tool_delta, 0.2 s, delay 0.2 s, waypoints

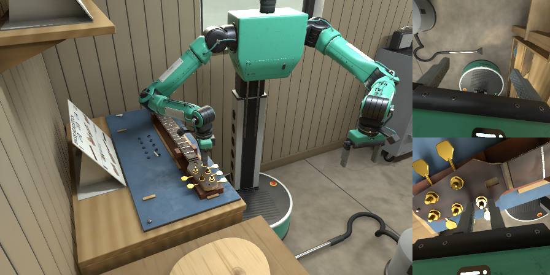R -22 741 1020, 0 100 0, -20 0 98, 25. L 529 636 860, 0 100 0, -98 0 -20, 110. Base. Camera 833, -1 52 85, 100 2 0

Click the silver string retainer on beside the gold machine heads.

R517485464500500500500 L500500500500500500500 B500500500
